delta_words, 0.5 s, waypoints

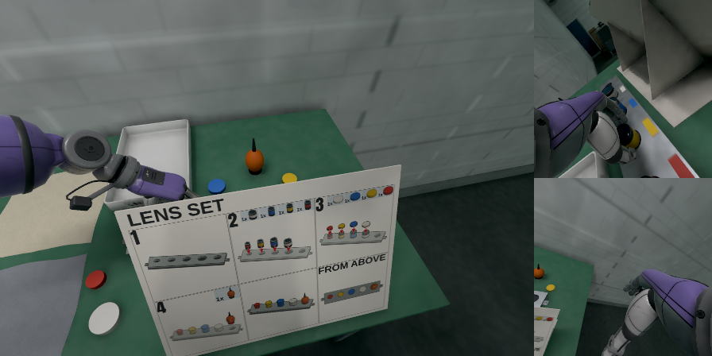R 324 46 209, 0 100 0, 21 0 98, 96, tips 15 -12 123, 21 106 124, 4 106 125, -13 107 122. L -208 484 297, 0 100 0, -99 0 -14, 47, tips 15 -15 124, 24 -78 125, 6 -78 125, -10 -41 65. Base. Head 12 50. Camera 540, 0 77 64, 100 0 0

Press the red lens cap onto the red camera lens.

R right 0t500500500r500500500 L right 1 up 38t499500500i500500500m500500500r500500500 B500500500
